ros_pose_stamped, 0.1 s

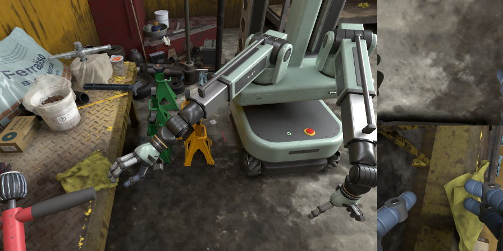R 494 -753 425, 48 -77 -41, 21 -35 91, 54, tips 0 -36 146, 12 35 147, -12 35 147. L 566 -18 196, 0 0 -100, 0 -100 0, 126, tips 0 75 145, 12 -74 147, -12 -74 147. Camera 916 -546 1024, -73 3 -68, 8 100 -4
right_pose: {position: {x: 0.4943, y: -0.7531, z: 0.4245}, orientation: {x: 0.807, y: 0.230, z: 0.151, w: 0.523}}
right_gripper: {position: 0.0541}
right_thumb: {thumb_x: 0.0000, thumb_y: -0.0363, thumb_z: 0.1457}
right_index: {index_x: 0.0115, index_y: 0.0350, index_z: 0.1469}
right_middle: {middle_x: -0.0115, middle_y: 0.0349, middle_z: 0.1469}
left_pose: {position: {x: 0.5663, y: -0.0182, z: 0.1958}, orientation: {x: -1.000, y: 0.000, z: 0.000, w: 0.001}}
left_gripper: {position: 0.1261}
left_thumb: {thumb_x: 0.0000, thumb_y: 0.0752, thumb_z: 0.1454}
left_index: {index_x: 0.0115, index_y: -0.0741, index_z: 0.1465}
left_middle: {middle_x: -0.0115, middle_y: -0.0741, middle_z: 0.1465}

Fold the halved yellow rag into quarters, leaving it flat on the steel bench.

right_pose: {position: {x: 0.4994, y: -0.7498, z: 0.4335}, orientation: {x: 0.807, y: 0.230, z: 0.151, w: 0.522}}
right_gripper: {position: 0.0536}
right_thumb: {thumb_x: 0.0000, thumb_y: -0.0360, thumb_z: 0.1456}
right_index: {index_x: 0.0115, index_y: 0.0351, index_z: 0.1469}
right_middle: {middle_x: -0.0115, middle_y: 0.0348, middle_z: 0.1468}
